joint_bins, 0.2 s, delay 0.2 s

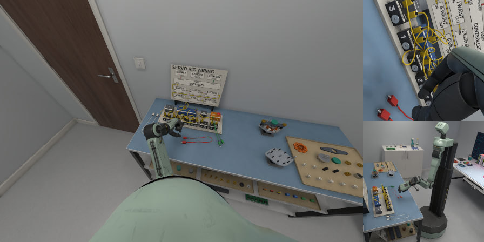R joints -12 9 120 -43 -95 -3, 566 -58 109, -8 -56 -83, 97 -22 5, 5, tips 19 39 148, 21 74 150, 8 53 90, -13 49 80. Torso joints 621. Base. Head -8 50. Camera 106 -9 777, 64 -9 -76, -13 -99 0

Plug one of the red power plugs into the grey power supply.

127 127 129 127 129 128 13 128 128 128 128 128 128 128 128 128 128 128 128 128 128 128 128 128 128
